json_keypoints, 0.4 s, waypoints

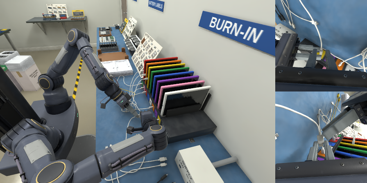R 566 -174 80, 0 87 -50, 0 50 87, 15. L 531 -156 92, 57 -41 -71, 0 86 -50, 22. Base. Camera 432 -585 607, 20 74 -64, 97 -24 1
{"right": {"points": [565.3, -278.1, 139.7, 565.7, -183.1, 64.3, 565.7, -165.4, 94.9]}, "left": {"points": [461.8, -107.1, 177.4, 530.7, -138.4, 81.9, 530.7, -174.6, 102.9]}, "base": [0.0, 0.0, 0.000]}

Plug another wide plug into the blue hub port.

{"right": {"points": [565.1, -278.1, 139.8, 565.6, -182.4, 65.6, 565.5, -166.0, 93.8]}, "left": {"points": [473.8, -115.7, 162.4, 543.0, -147.6, 67.4, 543.2, -183.6, 88.8]}}
